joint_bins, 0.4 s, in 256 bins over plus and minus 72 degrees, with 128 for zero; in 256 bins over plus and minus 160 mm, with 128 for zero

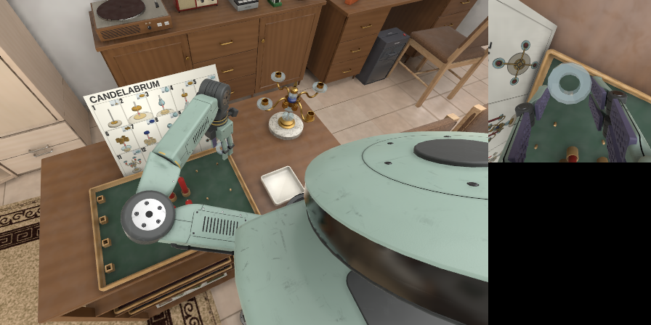R joints -78 110 78 117 67 91 18, 621 105 77, 0 0 -100, -87 -50 0, 54. Torso joints 615. Base. Camera 112 205 763, 52 -19 -83, -33 -94 2

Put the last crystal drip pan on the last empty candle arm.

142 132 116 130 119 134 107 103 128 128 128 128
